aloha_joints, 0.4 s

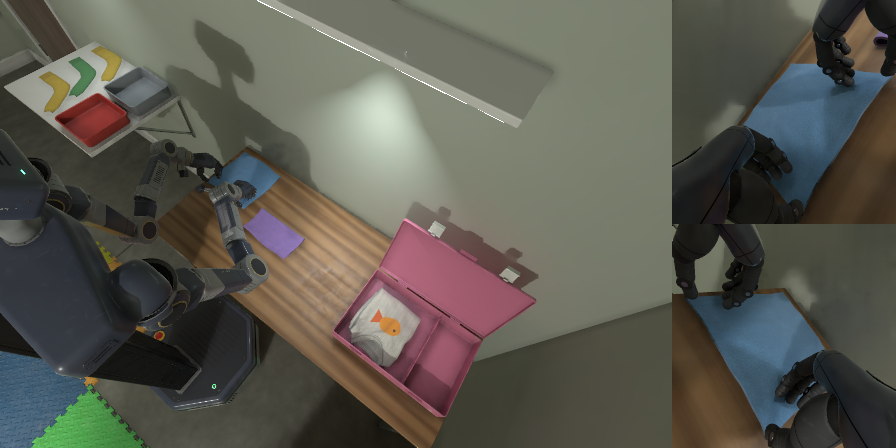R joints 1 42 -67 68 15 -57 39, 527 89 31, 0 0 -100, 90 43 0, 31, tips 15 24 124, 21 69 126, 4 70 126, -12 70 121, -28 72 109. L joints -12 23 42 80 15 -76 -56, 533 263 31, -1 0 -100, -91 42 1, 31, tips 15 -24 125, 21 -69 126, 4 -70 126, -12 -70 121, -28 -72 109. Torso joints 603. Base. Camera 118 -602 1161, 43 25 -87, 59 -81 6
[-0.211, 0.410, 0.731, 1.392, 0.254, -1.327, -0.983, 0.32, 0.015, -0.024, 0.125, 0.021, -0.069, 0.126, 0.004, -0.070, 0.126, -0.012, -0.070, 0.121, -0.028, -0.072, 0.109, 0.019, 0.733, -1.165, 1.180, 0.268, -0.998, 0.681, 0.32, 0.015, 0.024, 0.124, 0.021, 0.069, 0.126, 0.004, 0.070, 0.126, -0.012, 0.070, 0.121, -0.028, 0.072, 0.109, 0.603, 0.000, 0.000, 0.000]

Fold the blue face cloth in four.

[-0.202, 0.403, 0.733, 1.344, 0.267, -1.279, -1.007, 0.32, 0.015, -0.024, 0.125, 0.021, -0.070, 0.126, 0.004, -0.070, 0.126, -0.012, -0.070, 0.121, -0.028, -0.072, 0.109, 0.000, 0.722, -1.162, 1.126, 0.255, -0.948, 0.687, 0.32, 0.015, 0.024, 0.124, 0.021, 0.070, 0.126, 0.004, 0.070, 0.126, -0.012, 0.070, 0.121, -0.028, 0.072, 0.109, 0.603, 0.000, 0.000, 0.000]
